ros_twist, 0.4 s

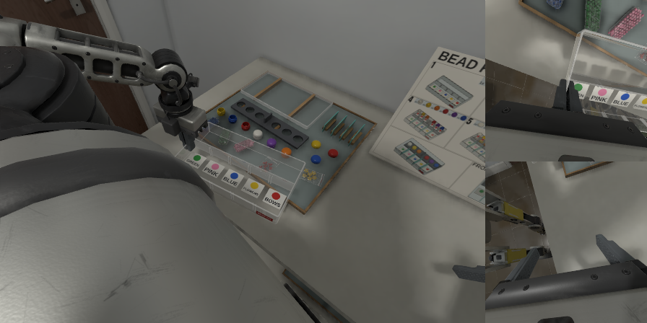R 350 -111 943, -4 50 -86, 100 8 0, 110. L 237 451 891, 0 0 -100, 35 -94 0, 3. Base. Head 50 53. Camera 88 57 1343, 39 46 -80, 77 -64 0

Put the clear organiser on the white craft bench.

right_twist: {linear: {x: 0.000, y: 0.000, z: 0.000}, angular: {x: 0.00, y: 0.00, z: 0.00}}
right_gripper: {position: 0.110}
left_twist: {linear: {x: -0.049, y: 0.178, z: -0.002}, angular: {x: 0.00, y: -0.02, z: -0.38}}
left_gripper: {position: 0.000}
cmd_vel: {linear: {x: 0.000, y: 0.000}, angular: {z: 0.000}}
head: {pan: 0.00, tilt: 0.00}
